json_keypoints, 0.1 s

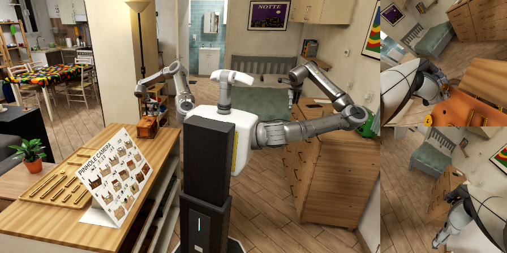R 546 -237 327, 0 0 -100, 100 0 0, 104, tips 9 -10 133, 25 112 135, 7 113 135, -11 113 131. L 416 699 117, 0 1 -100, -98 21 0, 16, tips 16 -35 134, 26 -67 135, 7 -68 135, -11 -46 60. Base. Camera -930 -368 808, 79 44 -42, 49 -87 0
{"right": {"points": [546.3, -237.3, 447.0, 484.3, -237.3, 327.1, 608.0, -237.2, 326.9], "thumb": [8.8, -10.0, 133.1], "index": [24.9, 112.2, 134.9], "middle": [6.5, 112.7, 135.3], "ring": [-11.4, 113.1, 131.3]}, "left": {"points": [415.8, 698.2, 236.9, 398.1, 702.6, 116.9, 433.3, 695.1, 116.9], "thumb": [16.0, -35.2, 134.2], "index": [26.0, -67.2, 135.4], "middle": [6.9, -67.5, 135.4], "ring": [-10.8, -46.2, 60.4]}, "base": [0.0, 0.0, 0.000]}

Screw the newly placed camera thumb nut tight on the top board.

{"right": {"points": [546.2, -237.1, 447.0, 484.3, -237.1, 327.1, 608.0, -237.1, 327.0], "thumb": [8.8, -9.9, 133.1]}, "left": {"points": [413.4, 700.6, 236.9, 403.9, 703.0, 116.9, 424.2, 696.4, 117.0], "thumb": [16.8, -46.6, 131.0], "index": [24.6, -60.4, 133.8], "middle": [6.4, -60.9, 133.0], "ring": [-10.8, -45.4, 60.9]}, "base": [0.0, 0.1, 0.000]}
